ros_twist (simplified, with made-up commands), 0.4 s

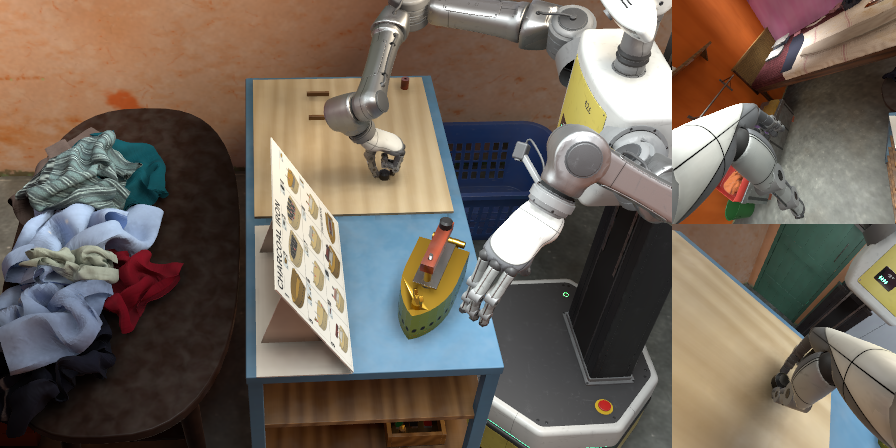R 510 -147 29, 0 0 -100, -100 -10 0, 11, tips 16 33 134, 17 72 135, 7 47 69, -11 45 62. L 460 603 467, 0 0 -100, -77 -64 0, 104, tips 9 10 133, 25 -112 135, 7 -113 135, -11 -113 131. Base. Camera 797 1433 1446, -8 -70 -71, -100 8 3

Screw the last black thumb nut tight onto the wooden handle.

right_twist: {linear: {x: -0.003, y: 0.029, z: 0.102}, angular: {x: 0.00, y: 0.00, z: 0.01}}
right_gripper: {position: 0.000}
right_thumb: {thumb_x: 0.000, thumb_y: 0.000, thumb_z: 0.000}
right_index: {index_x: 0.000, index_y: 0.000, index_z: 0.000}
right_middle: {middle_x: 0.000, middle_y: 0.000, middle_z: 0.000}
right_ring: {ring_x: 0.000, ring_y: 0.003, ring_z: -0.002}
left_twist: {linear: {x: 0.000, y: 0.000, z: 0.000}, angular: {x: 0.00, y: 0.00, z: 0.00}}
left_gripper: {position: 0.104}
left_thumb: {thumb_x: 0.000, thumb_y: 0.000, thumb_z: 0.000}
left_index: {index_x: 0.000, index_y: 0.000, index_z: 0.000}
left_middle: {middle_x: 0.000, middle_y: 0.000, middle_z: 0.000}
left_ring: {ring_x: 0.000, ring_y: 0.000, ring_z: 0.000}
cmd_vel: {linear: {x: 0.000, y: 0.000}, angular: {z: 0.000}}
